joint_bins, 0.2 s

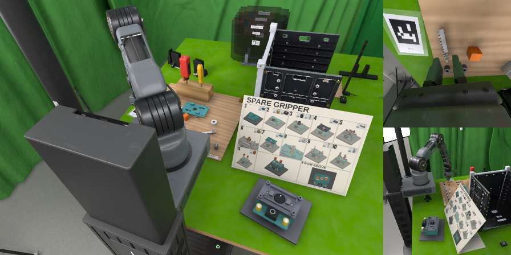R joints -44 54 104 0 22 40, 374 300 62, 0 0 -100, 6 -100 0, 24. Torso joints 592. Base. Camera -363 -300 851, 63 31 -71, 37 -93 -7

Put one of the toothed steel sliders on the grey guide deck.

128 136 124 128 124 128 66 128 128 128 128
